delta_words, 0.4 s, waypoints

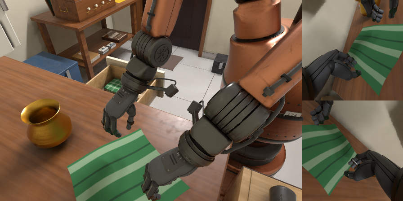R -74 393 323, 0 100 -1, -77 0 -63, 20, tips 13 23 105, 18 55 105, 3 55 105, -10 56 102. L 19 399 186, -1 100 1, 94 1 33, 20, tips 13 -23 105, 18 -56 105, 3 -55 105, -10 -56 102. Camera 1319, 0 67 74, 100 1 0

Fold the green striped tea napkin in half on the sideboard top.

R down 44 near 2 tipaway 0 open 1t500500500i500500500m500500500r500500500 L right 2 down 44 near 2 close 1t500500500i500500500m500500500r500500500
